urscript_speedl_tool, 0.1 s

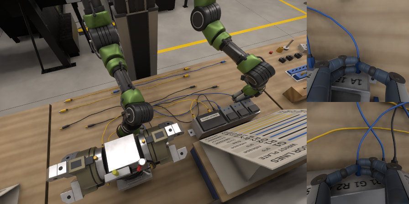R -95 655 237, 10 99 14, 91 -15 39, 2, tips 0 -9 127, 12 9 131, -12 11 131. L 450 655 432, -16 99 1, 95 15 27, 2, tips 0 10 128, 12 -9 130, -12 -10 131. Base. Camera 691, -1 84 55, 100 1 0

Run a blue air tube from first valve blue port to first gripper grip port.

speedl(in_tool([0.043, 0.009, 0.011, 0.00, 0.00, 0.00]), a=5) # right
rq_move(255) # right
set_thumb([0.000, 0.000, 0.000]) # right
set_index([0.000, 0.000, 0.000]) # right
set_middle([0.000, 0.000, 0.000]) # right
speedl(in_tool([0.045, 0.001, 0.012, 0.00, 0.00, 0.00]), a=5) # left
rq_move(255) # left
set_thumb([0.000, 0.000, 0.000]) # left
set_index([0.000, 0.000, 0.000]) # left
set_middle([0.000, 0.000, 0.000]) # left
set_base([0.000, 0.000, 0.00])
